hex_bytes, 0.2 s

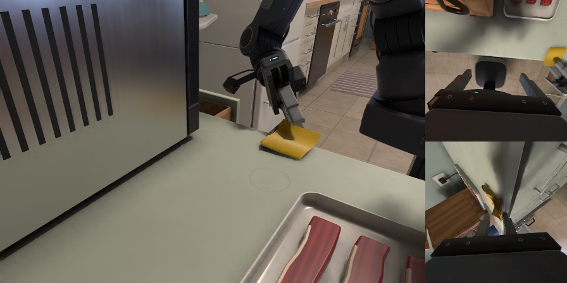R 147 226 463, 19 39 -90, 31 85 44, 28. L 348 76 317, 0 100 0, -82 0 57, 110. Camera 1130, 1 49 87, 100 -2 0

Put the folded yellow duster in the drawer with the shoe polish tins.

7FF8608057FB7FC808E2E800800800800800800000
